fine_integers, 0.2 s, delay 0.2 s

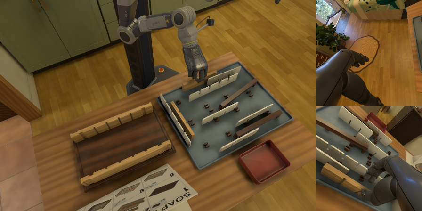R 409 -239 86, 0 0 -100, 85 -53 0, 20, tips 15 29 125, 23 64 125, 6 64 126, -10 40 66, -22 40 59. L 493 113 266, 0 0 -100, -100 0 0, 96, tips 15 12 123, 21 -106 124, 4 -106 125, -13 -107 122, -28 -104 102. Base. Camera 603 -761 759, -32 40 -86, 83 55 -5
40903,-23866,8562,27431,15271,-22,2028,1538,2897,12458,2325,6411,12532,616,6440,12551,-980,4019,6594,-2171,3962,5915,49318,11350,26573,22210,-22209,-37,9600,1504,1199,12309,2111,-10567,12423,401,-10620,12530,-1255,-10690,12154,-2815,-10437,10222,0,0,0

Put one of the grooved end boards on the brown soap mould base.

41981,-22051,8196,27478,15153,-23,2058,1549,2870,12462,2329,6391,12539,614,6446,12549,-989,4022,6512,-2128,3989,5841,49290,11344,26588,22216,-22217,-22,9600,1501,1198,12309,2112,-10567,12423,401,-10620,12530,-1257,-10690,12154,-2817,-10436,10223,-24,4,0
